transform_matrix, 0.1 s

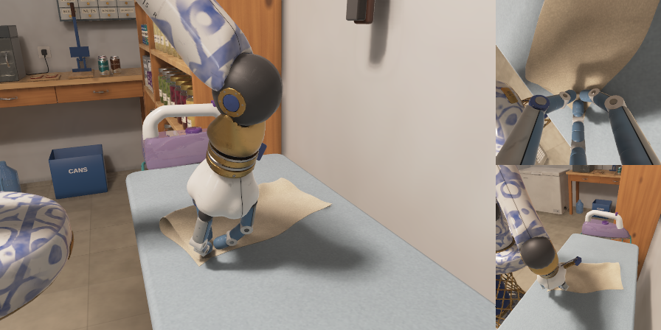R 428 -101 897, -10 41 -91, 24 -88 -42, 7, tips 0 -12 146, 10 5 146, -9 5 146. Camera 313 -623 1195, 30 90 -33, 95 -32 -3
matrix: 0.966 0.236 -0.103 0.428 0.257 -0.875 0.410 -0.101 0.007 -0.423 -0.906 0.897; gripper: 0.007; thumb: 0.000 -0.012 0.146; index: 0.010 0.005 0.146; middle: -0.009 0.005 0.146

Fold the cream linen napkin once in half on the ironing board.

matrix: 0.966 0.235 -0.104 0.425 0.257 -0.875 0.409 -0.103 0.005 -0.422 -0.906 0.895; gripper: 0.009; thumb: 0.000 -0.013 0.146; index: 0.010 0.007 0.146; middle: -0.011 0.006 0.146
